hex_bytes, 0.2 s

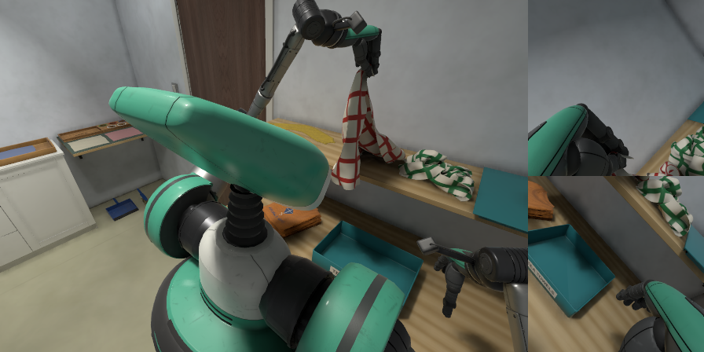R 391 485 328, 0 100 -1, 45 1 89, 96, tips 15 -12 123, 21 106 124, 4 106 125, -13 107 122, -28 104 102. L 267 78 644, 48 84 26, -74 55 -39, 0, tips 13 -41 125, 22 -48 125, 2 -46 125, -13 -47 122, -28 -48 109. Base. Camera 786, -1 51 86, 100 1 0

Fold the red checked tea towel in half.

80080080080080080000080080080080080080080080080080080080080080080081F81A76383780B808FE7800800800800800800800800800800800800800800800800800800
